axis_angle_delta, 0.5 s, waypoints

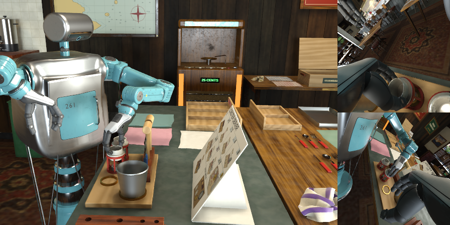R 377 -299 263, 0 0 -100, 17 99 0, 50, tips 16 14 125, 21 80 126, 4 79 125. L 399 -30 114, 1 1 -100, -9 100 1, 47, tips 15 -14 124, 21 -76 125, 5 -77 125. Base. Camera 1290 -779 601, -61 74 -28, 77 64 1

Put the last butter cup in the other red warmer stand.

right position: 0.0 0.0 0.0; gripper: 5.0; thumb: 0.0 0.0 0.0; middle: 0.0 0.0 0.0
left position: 0.0 0.0 -0.1; gripper: 5.6; thumb: 0.0 0.5 0.0; index: 0.0 -0.5 0.0; middle: 0.0 -0.5 0.0
base: 0.0 0.0 0.0
